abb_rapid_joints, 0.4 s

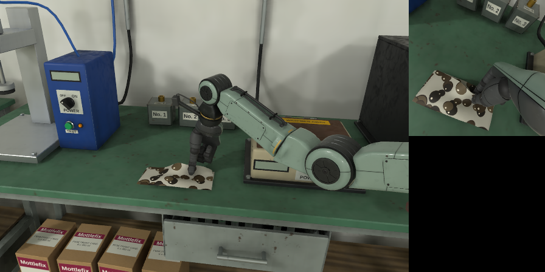R joints -57 65 46 -4 -99 66, 482 666 884, -44 24 -86, 88 -6 -47, 0, tips 16 49 150, 22 63 151, 8 54 76, -14 52 68. Torso joints 464. Camera -335 522 1385, 90 12 -43, 14 -99 1
MoveAbsJ [-56.9,65.4,46.4,-3.8,-98.9,66.4], vmax, fine, tool0;
g_MoveTo 0.0;
Set_thumb [16.1,48.5,149.8];
Set_index [22.2,63.2,150.6];
Set_middle [7.8,53.9,75.6];
Set_ring [-14.1,51.8,67.6];
Set_torso [464.3];

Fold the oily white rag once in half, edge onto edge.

Set_thumb [20.4,63.9,145.5];
Set_index [24.1,50.8,146.6];
Set_middle [7.8,53.6,76.4];
